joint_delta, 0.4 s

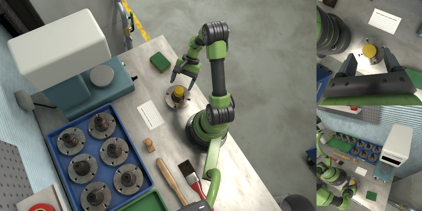R joints 62 42 116 -136 -65 33, 153 -149 129, 10 59 -80, 99 -17 0, 70. Camera 130 309 1032, 9 -34 -93, -96 -27 0

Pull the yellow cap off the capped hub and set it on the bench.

R475536542523586434500
